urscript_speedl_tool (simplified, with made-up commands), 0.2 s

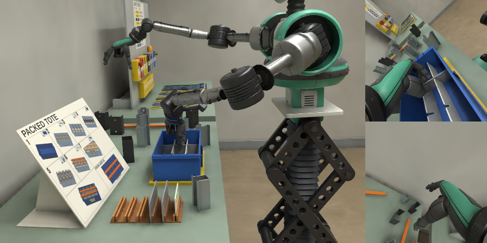R -303 176 1764, -20 98 3, -97 -21 14, 96, tips 15 -12 123, 23 106 124, 6 106 125, -10 40 66, -21 39 59. L -26 441 1363, -1 100 6, -6 6 -100, 13, tips 15 -32 125, 24 -60 126, 6 -61 126, -10 -40 61, -22 -40 54. Base. Camera 507, -1 25 97, 100 4 0

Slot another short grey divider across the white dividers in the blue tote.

right: speedl(in_tool([0.000, 0.000, 0.000, 0.00, 0.00, 0.00]), a=5)
right: rq_move(0)
right: set_thumb([0.000, 0.000, 0.000])
right: set_index([0.000, 0.000, 0.000])
right: set_middle([0.000, 0.000, 0.000])
right: set_ring([0.000, 0.000, 0.000])
right: set_little([0.000, 0.000, 0.000])
left: speedl(in_tool([-0.001, -0.007, -0.109, 0.00, 0.00, 0.00]), a=5)
left: rq_move(224)
left: set_thumb([0.000, 0.000, 0.000])
left: set_index([0.000, 0.000, 0.000])
left: set_middle([0.000, 0.000, 0.000])
left: set_ring([0.000, -0.004, 0.014])
left: set_little([0.000, -0.008, 0.009])
set_base([0.000, 0.000, 0.00])
